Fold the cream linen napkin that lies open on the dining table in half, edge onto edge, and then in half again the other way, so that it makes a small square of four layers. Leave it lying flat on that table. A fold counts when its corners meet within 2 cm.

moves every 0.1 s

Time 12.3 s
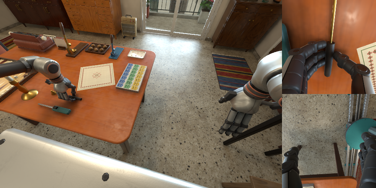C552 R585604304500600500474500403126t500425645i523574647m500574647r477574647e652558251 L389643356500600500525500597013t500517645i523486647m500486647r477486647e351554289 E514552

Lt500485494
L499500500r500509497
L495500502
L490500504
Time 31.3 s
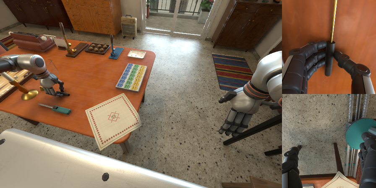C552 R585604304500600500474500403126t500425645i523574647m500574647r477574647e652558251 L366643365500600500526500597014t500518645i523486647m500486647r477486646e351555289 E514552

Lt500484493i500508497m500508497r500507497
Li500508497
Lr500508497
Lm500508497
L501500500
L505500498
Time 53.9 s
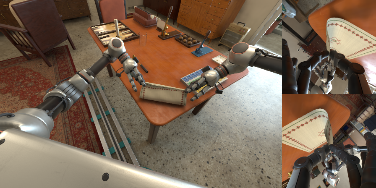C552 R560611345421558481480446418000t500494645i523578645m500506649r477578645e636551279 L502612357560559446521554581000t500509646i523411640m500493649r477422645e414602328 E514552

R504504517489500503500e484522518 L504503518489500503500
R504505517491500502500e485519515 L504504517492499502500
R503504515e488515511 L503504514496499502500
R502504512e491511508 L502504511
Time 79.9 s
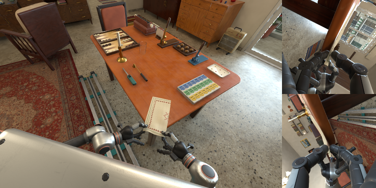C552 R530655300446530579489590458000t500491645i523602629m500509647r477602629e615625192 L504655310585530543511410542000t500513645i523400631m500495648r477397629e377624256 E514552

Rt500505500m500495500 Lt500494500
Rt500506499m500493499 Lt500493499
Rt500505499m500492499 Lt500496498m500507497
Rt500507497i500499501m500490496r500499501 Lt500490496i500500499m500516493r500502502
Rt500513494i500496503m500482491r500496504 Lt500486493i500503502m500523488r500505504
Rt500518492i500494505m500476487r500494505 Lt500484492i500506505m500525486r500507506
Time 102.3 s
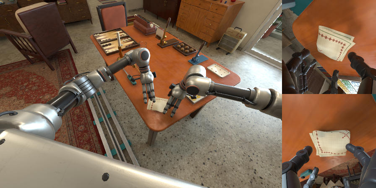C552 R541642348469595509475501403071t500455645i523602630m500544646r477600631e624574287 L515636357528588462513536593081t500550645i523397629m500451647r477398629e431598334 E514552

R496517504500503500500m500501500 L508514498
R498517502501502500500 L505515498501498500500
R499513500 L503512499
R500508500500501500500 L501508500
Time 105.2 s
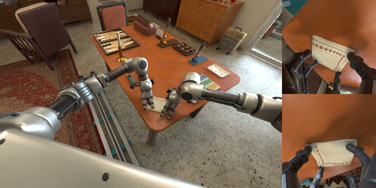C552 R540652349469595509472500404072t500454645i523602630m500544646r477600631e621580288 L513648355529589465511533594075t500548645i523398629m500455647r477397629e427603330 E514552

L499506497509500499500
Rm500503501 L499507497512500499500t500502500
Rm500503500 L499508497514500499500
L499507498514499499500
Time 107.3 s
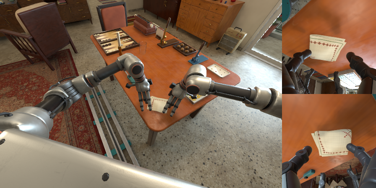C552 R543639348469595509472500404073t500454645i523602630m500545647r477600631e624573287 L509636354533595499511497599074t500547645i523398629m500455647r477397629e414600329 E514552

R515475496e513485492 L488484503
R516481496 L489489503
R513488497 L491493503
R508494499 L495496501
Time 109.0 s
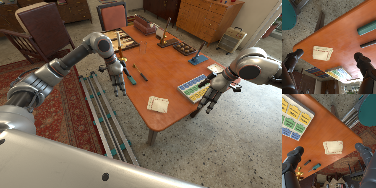C552 R578614340469595510472500404109t500436645i523602630m500563647r477601631e646558264 L475615363533594499511497599109t500564645i523398629m500438647r477397629e389587324 E514552

R512494498 L488494504
R506498499 L495497502
hold
R500500500
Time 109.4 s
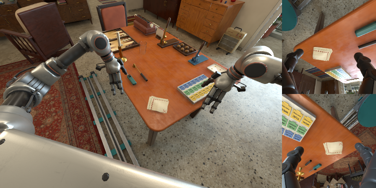C552 R581613339469595509472500404110t500435645i523602630m500563647r477601631e647557262 L473613364533595499511498599109t500564645i523398629m500438647r477397629e387586324 E514552

hold
hold
hold
hold
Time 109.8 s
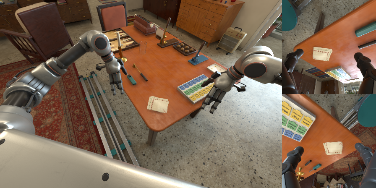C552 R581613339469595509472500404110t500435645i523602630m500563647r477601631e647557262 L473614364533595499511498599109t500564645i523398629m500438647r477397629e387586324 E514552

hold
hold
hold
hold
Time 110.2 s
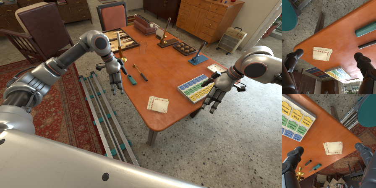C552 R581613339469595509472500404110t500435645i523602630m500563647r477601631e647557262 L473614364533595499511498599109t500564645i523398629m500438647r477397629e387586324 E514552

done
